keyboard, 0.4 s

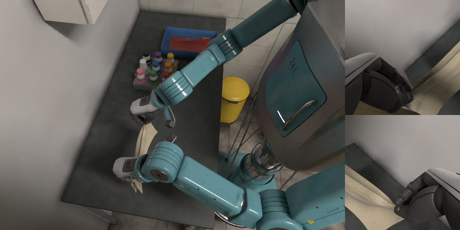R -95 649 387, 1 100 2, -98 1 21, 0, tips 16 47 122, 20 59 125, 5 60 123. L -123 649 198, -2 100 -2, 99 2 -16, 0, tips 17 -41 123, 20 -56 125, 5 -53 124. Base. Camera 885, 0 84 54, 100 0 0

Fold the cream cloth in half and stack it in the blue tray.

B 7 -34 -3.0
